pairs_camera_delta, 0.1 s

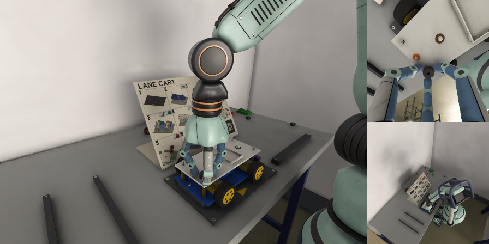R 48 120 422, 1 93 37, 88 17 -45, 29, tips 0 -22 146, 20 12 147, -20 11 147. Base. Camera 360, 0 -93 -37

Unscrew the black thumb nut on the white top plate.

position x=+1 y=-1 z=+1 rotation rx=+0.4 ry=+27.1 rz=+10.7 grip=+2 thumb thumb_x=+0 thumb_y=-2 thumb_z=+0 index index_x=+1 index_y=+0 index_z=+0 middle middle_x=-1 middle_y=+0 middle_z=+0
